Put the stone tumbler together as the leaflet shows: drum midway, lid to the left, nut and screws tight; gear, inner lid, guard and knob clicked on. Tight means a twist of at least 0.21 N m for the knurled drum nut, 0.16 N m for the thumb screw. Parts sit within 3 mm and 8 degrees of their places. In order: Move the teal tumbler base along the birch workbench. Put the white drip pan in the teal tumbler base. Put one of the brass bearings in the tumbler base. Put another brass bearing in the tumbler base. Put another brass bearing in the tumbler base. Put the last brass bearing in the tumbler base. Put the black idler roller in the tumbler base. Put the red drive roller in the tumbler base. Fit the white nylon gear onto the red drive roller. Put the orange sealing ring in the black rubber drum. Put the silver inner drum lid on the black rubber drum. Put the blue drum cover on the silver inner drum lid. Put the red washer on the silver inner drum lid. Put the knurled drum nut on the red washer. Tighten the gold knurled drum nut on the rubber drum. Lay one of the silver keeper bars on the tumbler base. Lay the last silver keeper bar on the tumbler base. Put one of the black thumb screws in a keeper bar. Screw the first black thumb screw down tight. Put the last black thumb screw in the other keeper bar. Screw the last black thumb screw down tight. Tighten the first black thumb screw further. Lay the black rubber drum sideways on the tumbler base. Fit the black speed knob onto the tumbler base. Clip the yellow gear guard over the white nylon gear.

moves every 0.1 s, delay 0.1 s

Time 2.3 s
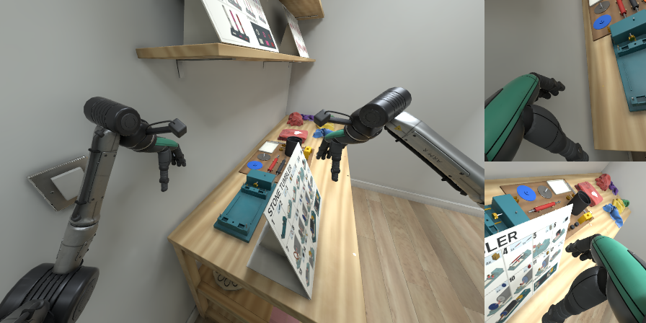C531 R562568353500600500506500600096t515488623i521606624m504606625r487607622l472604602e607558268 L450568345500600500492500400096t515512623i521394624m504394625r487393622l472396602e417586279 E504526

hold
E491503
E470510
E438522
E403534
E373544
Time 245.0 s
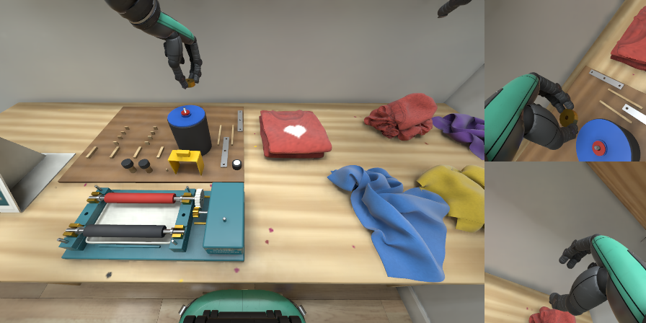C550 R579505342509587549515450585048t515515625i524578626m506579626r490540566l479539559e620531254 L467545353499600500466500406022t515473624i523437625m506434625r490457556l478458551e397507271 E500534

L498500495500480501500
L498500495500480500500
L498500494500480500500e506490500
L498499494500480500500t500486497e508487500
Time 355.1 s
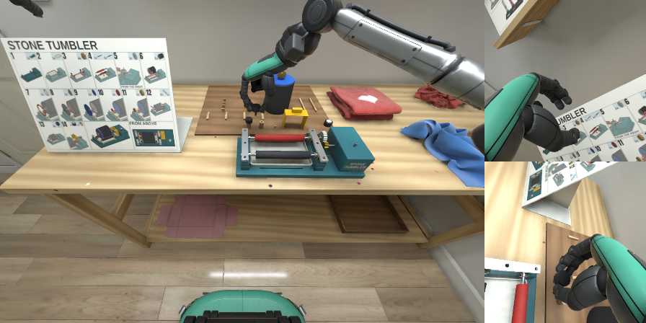C550 R507561350500600501408500539017t515528624i524560625m506561625r490542556l478542551e590530285 L416506343491587548515549414038t515480625i524427625m506427625r490460566l479461559e375515240 E500534

R494499486500480500500e494501503
R494499487500480500500e493502503
R494500487500481500500e492503504
R495501486499481500500
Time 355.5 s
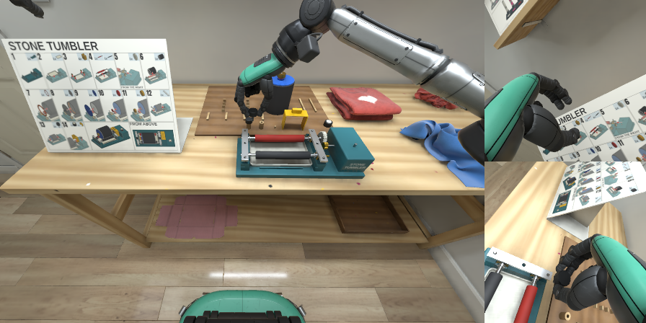C550 R505562345500600500401500512017t515528624i524560625m506561625r490542556l478542551e587531286 L416506344491587548515549414038t515480625i524427625m506427625r490460566l479461559e375515240 E500534

R495500486499480500500
R494499487500480500500
R494500487500481500500
R494500486500481500500
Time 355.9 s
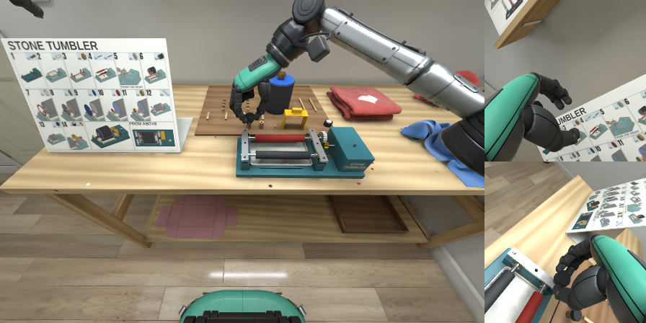C550 R502562338500600500402500481017t515528624i524560625m506561625r490542556l478542551e583533288 L416506344491587548515549414038t515480625i524427625m506427625r490460566l479461559e375515240 E500534

R494500486500480500500
R495500487500481500500
R496505489500484499500e490499504
R496510492499488499500
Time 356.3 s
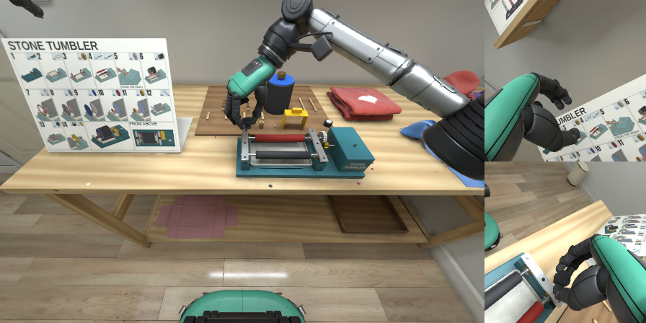C550 R500562333500600500410500456017t515528624i524560625m506561625r490542556l478542551e578533290 L416506344491587548515549414038t515480625i524427625m506427625r490460566l479461559e375515240 E500534

R498514496499493500500
R499515498
R500510499500500500500
hold
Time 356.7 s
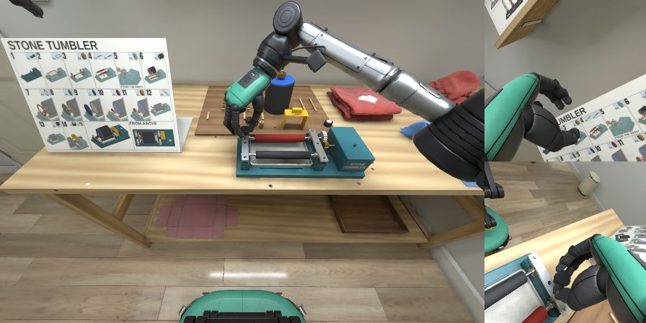C550 R500567332500600499413499451017t515528624i524560625m506561625r490542556l478542551e577535290 L416506343491587548515549414038t515480625i524427625m506427625r490460566l479461559e375515240 E500534

hold
R500502499501500500500
R501506498502500500500
R501507498
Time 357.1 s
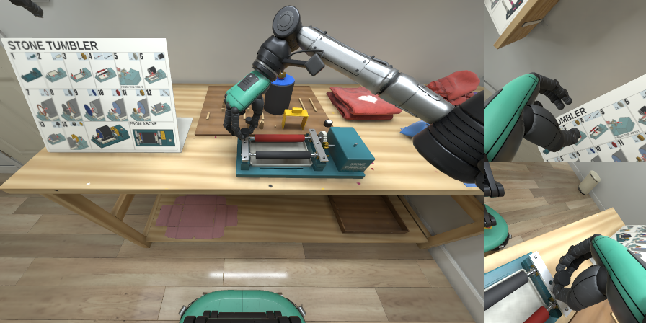C550 R500569332500600501413500451017t515528624i524560625m506561625r490542556l478542551e578536290 L416506344491587548515549414038t515480625i524427625m506427625r490460566l479461559e375515240 E500534

R501505499
R500504500
R500504500
hold
